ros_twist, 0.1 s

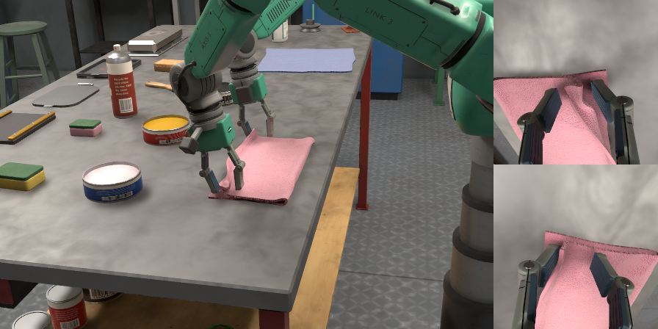R 516 -114 26, -21 -1 -98, -98 -2 21, 38. L 510 169 25, -21 0 -98, 98 2 -21, 38. Base. Camera 161 1193 533, 26 -88 -40, -96 -27 -5

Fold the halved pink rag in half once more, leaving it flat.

right_twist: {linear: {x: 0.033, y: 0.001, z: 0.008}, angular: {x: 0.03, y: -0.17, z: 0.00}}
right_gripper: {position: 0.038}
left_twist: {linear: {x: 0.033, y: 0.000, z: 0.012}, angular: {x: -0.02, y: -0.19, z: 0.00}}
left_gripper: {position: 0.038}
cmd_vel: {linear: {x: 0.000, y: 0.000}, angular: {z: 0.00}}
